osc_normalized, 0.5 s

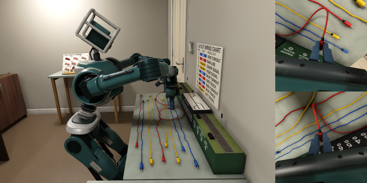R 450 -59 98, 3 2 -100, 27 96 3, 11. L 448 280 94, 3 -3 -100, -28 96 -3, 11. Base. Camera 324 -1049 508, -6 95 -30, 100 5 -5

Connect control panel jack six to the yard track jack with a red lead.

[0.201, 0.161, -0.194, -0.041, 0.036, 0.407, 1.00, 0.206, -0.112, -0.191, 0.035, 0.037, -0.406, 1.00, 0.000, 0.000, 0.000]
